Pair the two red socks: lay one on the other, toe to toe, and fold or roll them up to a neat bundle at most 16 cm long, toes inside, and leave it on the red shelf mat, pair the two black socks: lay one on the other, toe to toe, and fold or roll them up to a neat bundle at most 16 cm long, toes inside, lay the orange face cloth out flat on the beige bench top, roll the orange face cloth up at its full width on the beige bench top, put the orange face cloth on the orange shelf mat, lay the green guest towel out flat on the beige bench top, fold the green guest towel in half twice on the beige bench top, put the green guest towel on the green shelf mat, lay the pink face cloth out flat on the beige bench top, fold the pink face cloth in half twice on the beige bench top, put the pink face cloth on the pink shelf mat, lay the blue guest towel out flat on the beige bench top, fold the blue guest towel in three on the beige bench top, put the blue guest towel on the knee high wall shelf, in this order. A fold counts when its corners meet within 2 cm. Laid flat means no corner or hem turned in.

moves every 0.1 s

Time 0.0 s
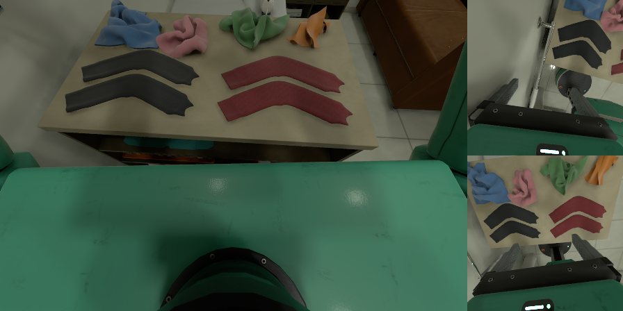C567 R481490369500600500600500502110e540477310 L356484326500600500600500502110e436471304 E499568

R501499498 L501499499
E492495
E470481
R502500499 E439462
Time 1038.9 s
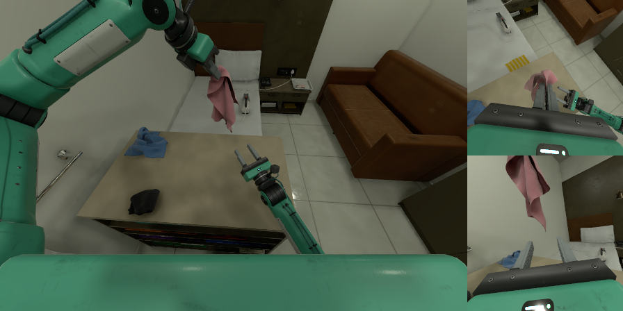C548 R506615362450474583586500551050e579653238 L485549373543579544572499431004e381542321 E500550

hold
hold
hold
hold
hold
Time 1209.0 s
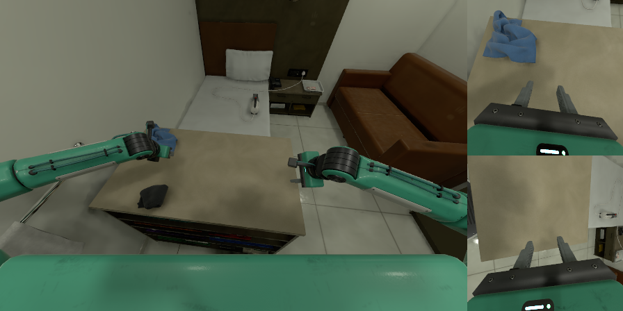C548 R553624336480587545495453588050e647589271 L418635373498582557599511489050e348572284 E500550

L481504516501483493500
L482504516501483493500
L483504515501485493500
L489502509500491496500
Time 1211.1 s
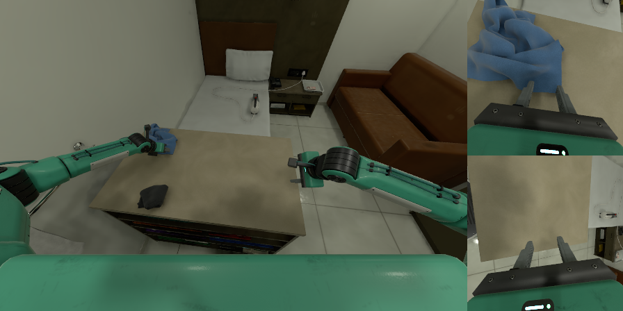C548 R553624336480587545495453588050e647589271 L397666404508582556599500487047e358582295 E500550

L500510504
L501510504500500501497
L501511504
L501510504500500500500
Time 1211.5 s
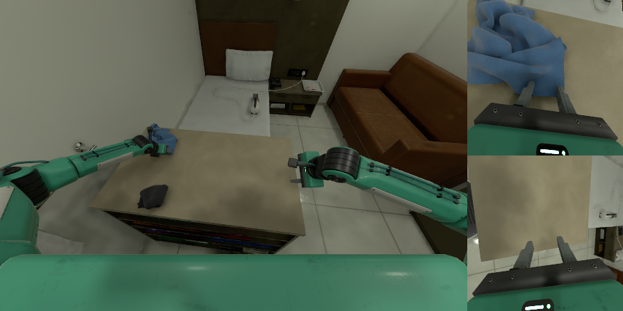C548 R553624336480587546495453588050e647589271 L397671407507582556599500487046e361585298 E500550

L501506502
hold
hold
hold
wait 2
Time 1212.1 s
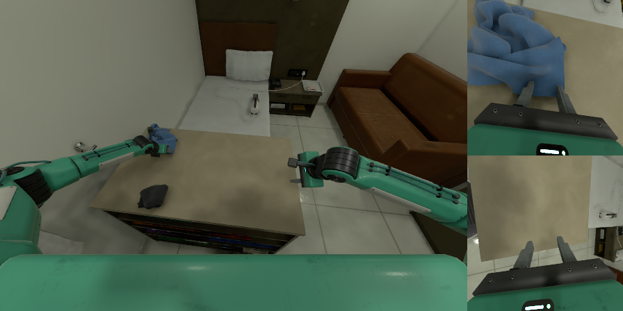C548 R553624337480587546495453588050e647589272 L397671408508582557599500487046e361586299 E500550

L516503497
L532503494
L540503492e510506508
L540503491e511506508
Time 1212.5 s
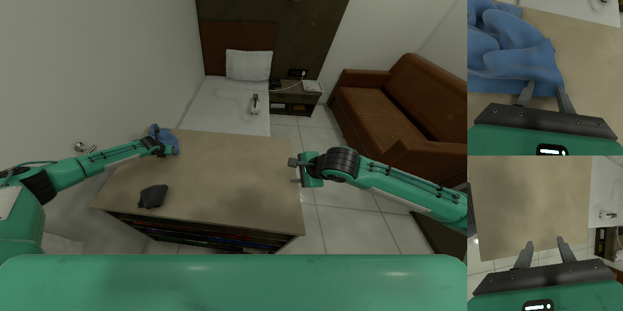C548 R553624337480587546495453588050e647589271 L407671406507582557599500487046e363587300 E500550

L541502489e511508508
L541502487e511510507
L541503487e513510508
L541503488e514510509
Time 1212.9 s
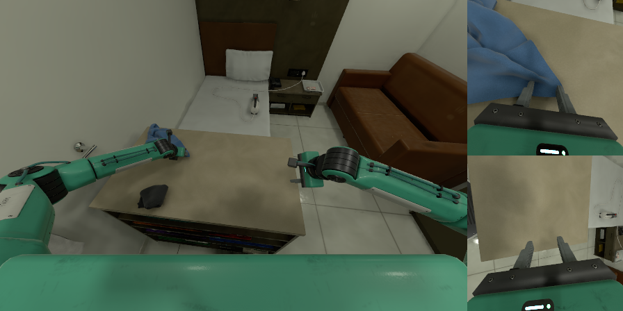C548 R553624336480587546495453588050e647589271 L422671402507582557599500487046e367590303 E500550

L542503488e516511510
L542503488e517512510
L542503488e519511510
L541503487e519511510
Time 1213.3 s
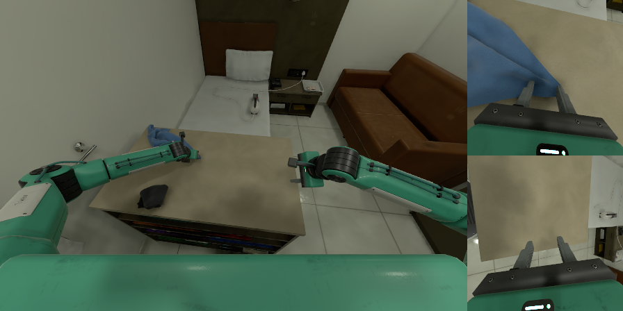C548 R553624336480587546495453588050e647589271 L441671398507582557599500487046e373595306 E500550

L539503484e518511509
L537503483e517511507
L535503482e517511506
L534503482e517511506
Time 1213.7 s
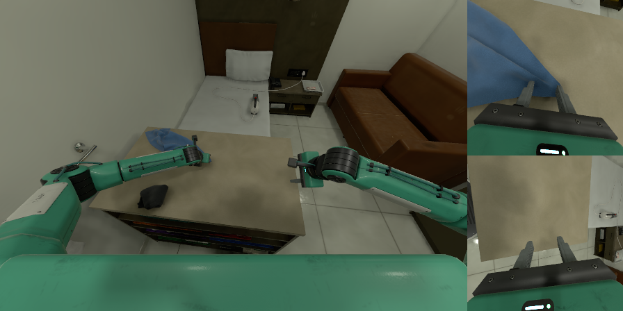C548 R553624336480587546495453588050e647589271 L455672392507582557599500487046e380599309 E500550

L534503481e518511506
L534502482e519510507
L534503482e520510507
L534503482e521511506
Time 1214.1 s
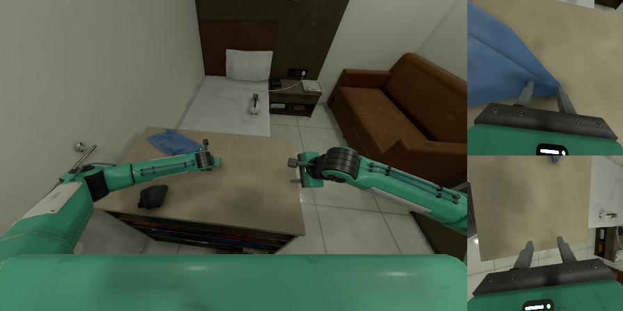C548 R553624336480587546496453588050e647589271 L471672385507582557599500487046e387603312 E500550

L534503481e522511506
L532503481e522511505
L520503487e514507503
hold
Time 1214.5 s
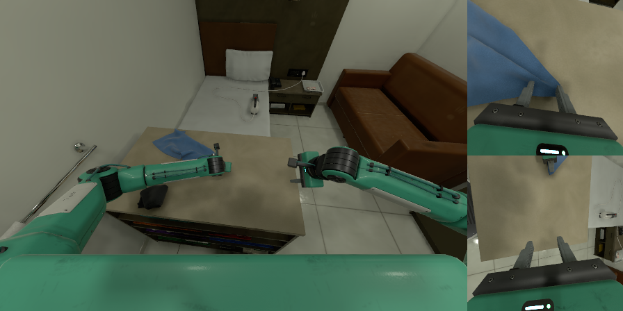C548 R553624336480587546496453588050e647589271 L483672378507582557599500487046e394606314 E500550

hold
hold
hold
hold
R501500499500501500505 L503503498
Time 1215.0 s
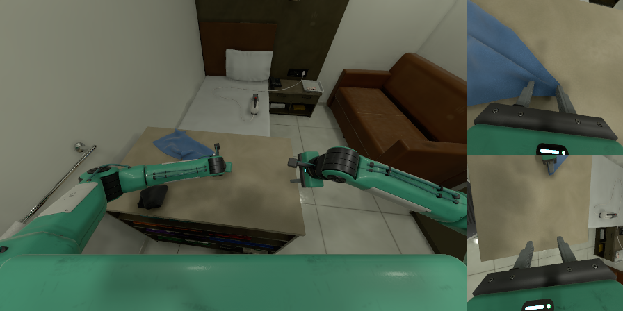C548 R553624336480587546496453588050e647589271 L483672378507582557599500487046e394606314 E500550

R509500495500503500500 L516503493
R517501492500506500500 L530503488
R522502490500508500500 L537503485
R523502489500508500500 L538502485e531508507
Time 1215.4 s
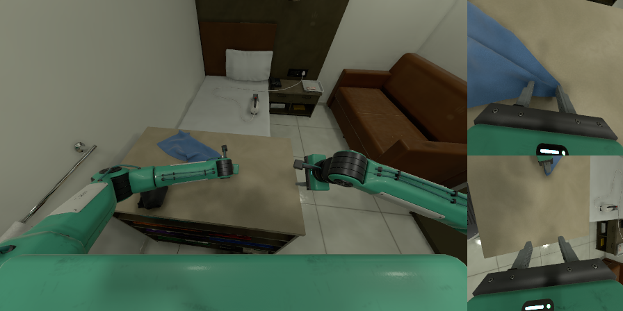C548 R558625334483587547501453588055e650585265 L491672376507582557599500487046e402609315 E500550

R522502490500508500500 L538502485e533507507
R521503490500507500500 L538502485e533508505
R521504490500504500504 L534502482e530509502
R521505489 L531502478e526509499
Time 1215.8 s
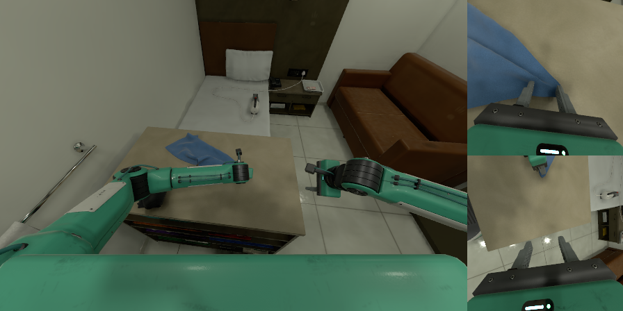C548 R568626330488587548511453588055e655576255 L507671370507582557599500487046e415612317 E500550

R521506489 L529502475e525509498
R521507489500500499497 L529502474e525509498
R521507488 L528503475e526508497
R520507488 L526503474e525508496
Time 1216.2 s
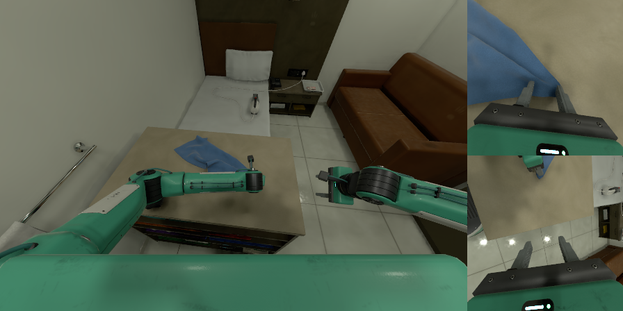C548 R578630325489587548511453588056e658563246 L521671359507582557599500487046e425616317 E500550

R516507489 L521503469e519509494
R512507490 L514503464e514511492
R510506490 L511503462e511511491
R509507490 L510503461e511511491
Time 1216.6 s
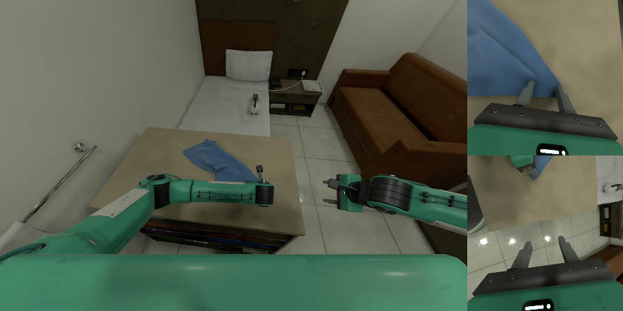C548 R584633322489587548511453588056e659554240 L528672347507582557599500487046e431619314 E500550

R509507490 L510503460e512511490
R510506491 L509503460e512511490
R506505492 L505503464
R502504494 L500503467
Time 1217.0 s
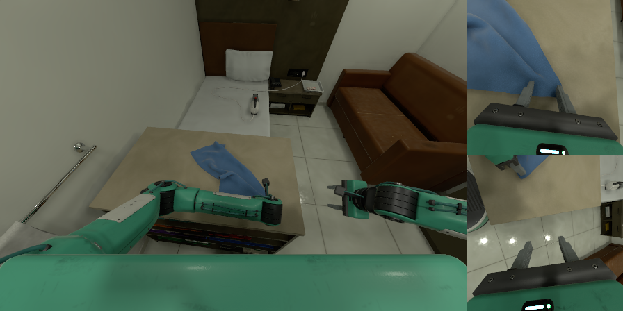C548 R588636318489587548511453588056e659548237 L532672332508582557599500487046e436624310 E500550

R500503495 L498503469
R500503495 L497503469e503508492
R501503494 L497503468e503507492
R501503495 L497503471e503508491
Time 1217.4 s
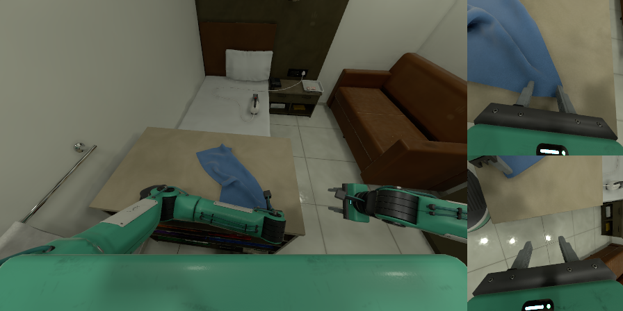C548 R589638316489587548511453588056e659547237 L532672318508582557599500487046e437627307 E500550

R500501497 L497503481e502506494
L498503492
hold
hold
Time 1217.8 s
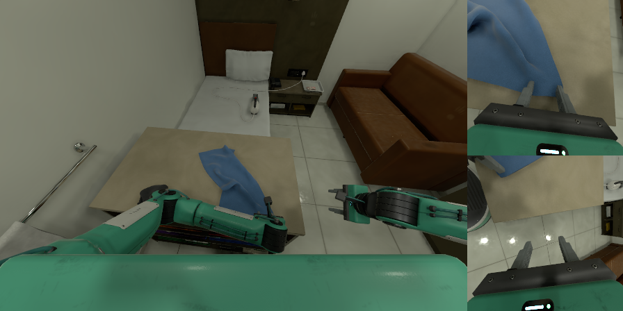C548 R589639315489587548511453588056e659547237 L531672313508582557599500487046e437628305 E500550

hold
hold
L497503494499498500500
L497503489499497500500
L497503487499497500500
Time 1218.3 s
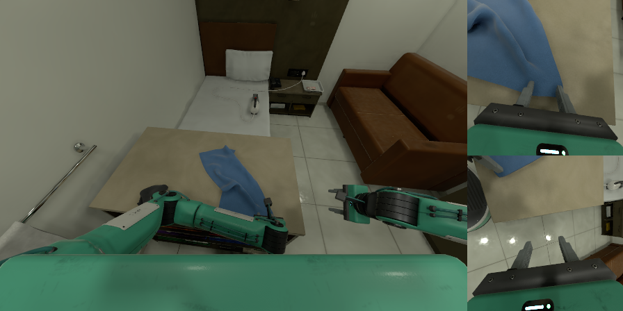C548 R589639315489587548511453588056e658547237 L531672312506582557599500489046e438629304 E500550

L497503487499496500500
L497503487499496500500
L497503488499497501500
L497503488499497501500
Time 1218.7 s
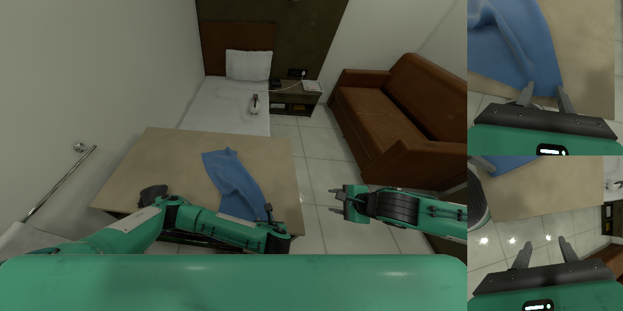C548 R589639315489587548511453588056e658547237 L530672308504582558600500494046e439632301 E500550

L497503488500496500500
hold
L498503496
hold
hold
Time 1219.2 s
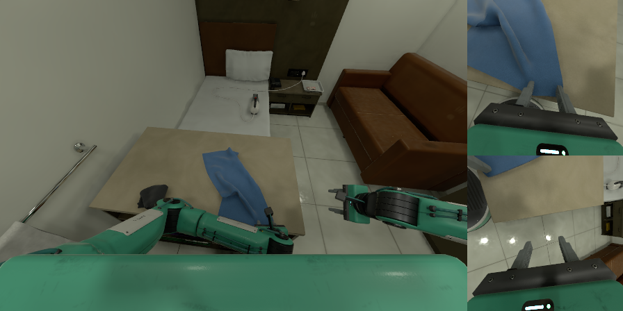C548 R589639315489587548511453588056e658547237 L530672304502581558600500498046e441633299 E500550

R498502498498500501504 L497489499499500500504e501495506
R497504498496500501500 L495477501499501501505
R495506498496500500500 L492478503499506503500
R493507498498501498500 L487488503498511506500
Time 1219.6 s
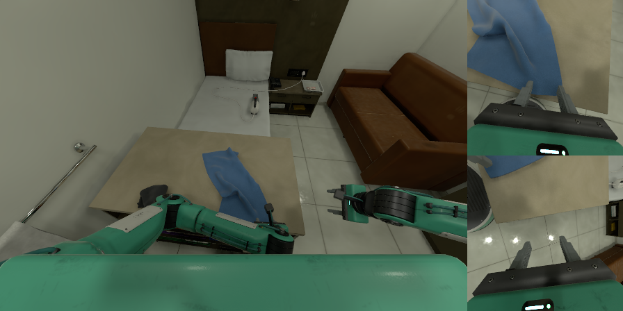C548 R588640315488589545511456589060e658549238 L529666305502582557600501496051e440630303 E500550

R491508497498501498500 L484494503498513507500
R491508497498501499500 L484495502499514507503
R492508497498501499500 L484494502499514507500e484484516
R492509497498500498500 L484494502498514507500e485483516
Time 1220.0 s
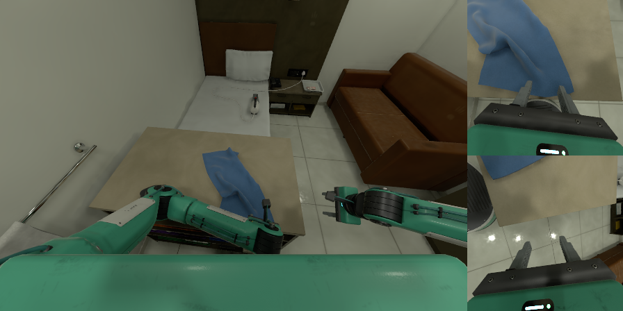C548 R585644314490590542512459590060e659557241 L523663306505583555596511476054e433625309 E500550

R492509497498500498500 L484495503498514507500
R492508497498501499500 L484495503499514507503
R492507497498501499500 L484494503499514507500
R492508497498501498500 L484494502498514507500
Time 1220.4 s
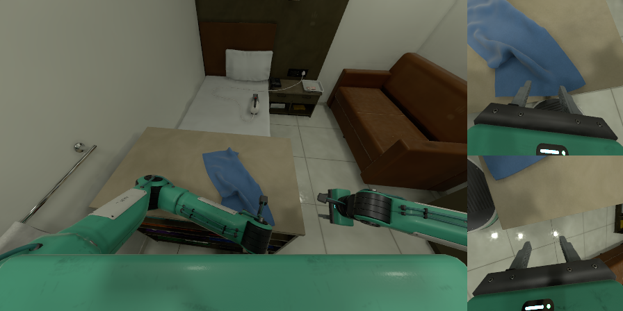C548 R582648313493592539512462592060e658564244 L515660308507585552586521453057e426618315 E500550

R491508497498501498500 L485494502498514507500
R491508497498501499500 L484495503499514507503e486480513
R492508497498500499500 L484495503499514507500
R491508497498500499500 L484495502498514507500
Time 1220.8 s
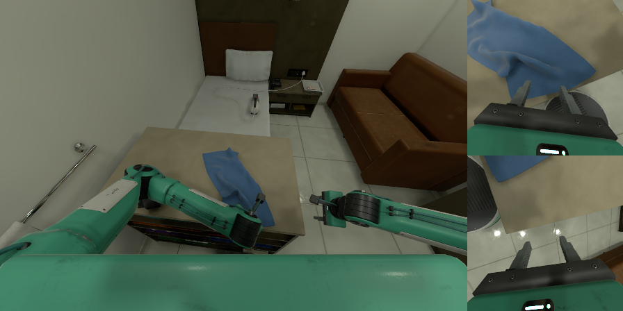C548 R579652312495593536512464593060e657572247 L510659309509587548573527438060e419610320 E500550

R484506497498501498500 L484497501498514507500
R477505496 L484500501499514507500
R473505496500500498500 L484502501499513507500
R473505495 L483503501498513508500
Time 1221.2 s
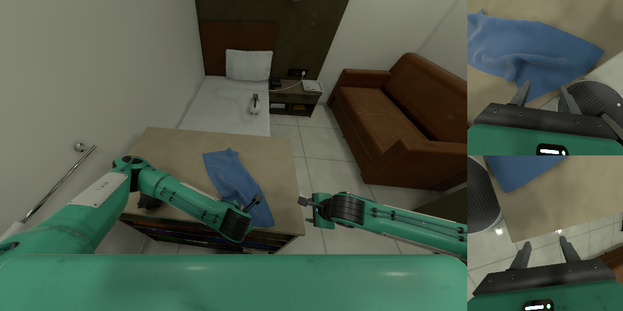C548 R572655311497594534512466593060e653584252 L503658310509589545555533423060e413603323 E500550

R473504495500501499500 L484502501498514507500
R473504496500501498500 L484502501499514507500e487480506
R472504496 L484502502499514507500e489479507
R472504496500501498500 L484502502498514507500
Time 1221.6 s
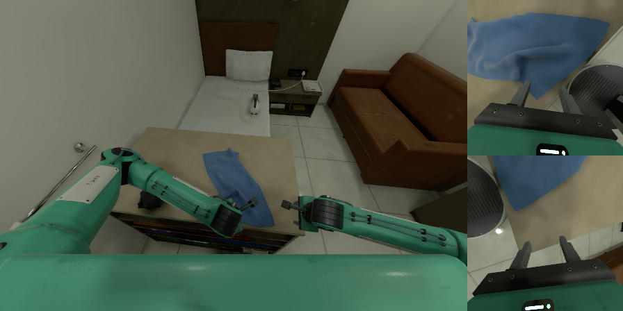C548 R559658309499594534512466593060e646600258 L496660311508591540531536412060e407595325 E500550

R473504496 L484502501498514507500
R474504496500500498500 L484501500499514507500
R473504496500500498500 L484501501499514507500
R472504496500501498500 L484502501498514507500
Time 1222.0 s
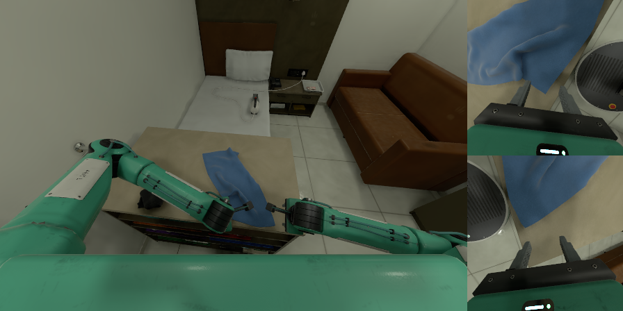C548 R548659308502594534511466593060e635613264 L489660312507593537508536407060e403588327 E500550

R473504496 L483502502498514507500
R475504496500500499500 L484502500499513507500
R485502496500500499500 L490501500499508504500
R495500498
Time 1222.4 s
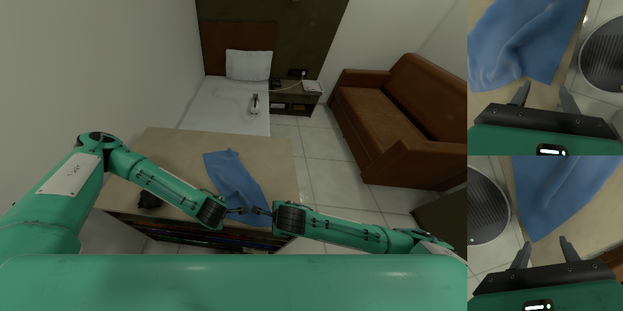C548 R538661307504594534512466593060e626622269 L484661312505594534488534407060e399582327 E500550

hold
R500500499
hold
hold
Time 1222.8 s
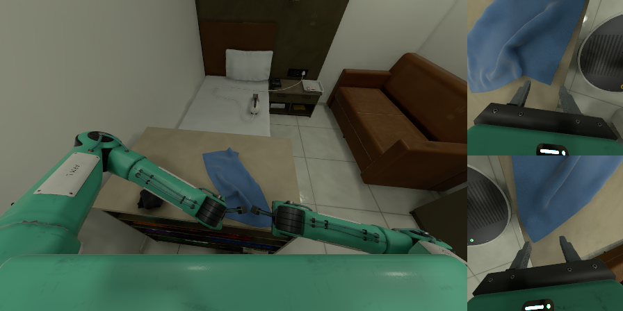C548 R538661307504594534512466593060e625623269 L483661313504594534488534407060e399582327 E500550

R498506495506500499507 L499507496506500500512
R497513490511500498514e500505489 L499514493512500499524
R497515488514500498500e499506486 L499516490514500498500
R497514489514500499506 L499516491514500498512
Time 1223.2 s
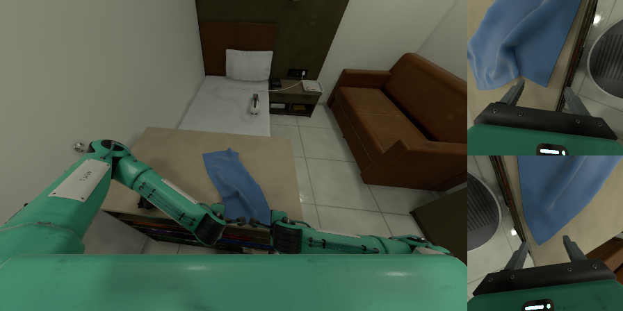C548 R537667303506587549511451586080e625625265 L483667310506587548489548413094e402589326 E500550

R496514489514500499500 L499517491514500498500e514524495
R496515490514500498500 L499518493514500498500e513525493
R498520495512500498500 L500521498512500498500e503531484
R500523500509500499500 L500524502510500499500e492534477
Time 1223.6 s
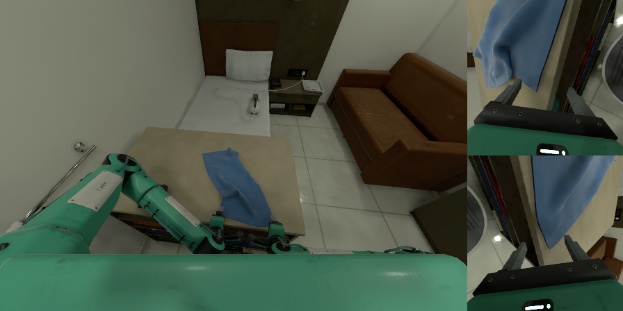C548 R536675301508576564510436576080e623628258 L483676309508577564490564424097e406601322 E500550

R500518501505500500500 L499520502e490526480
R499510500502500500500 L500511500502500500505e492515487
R500506500 L500506499
R500505499 L500505499500500500497
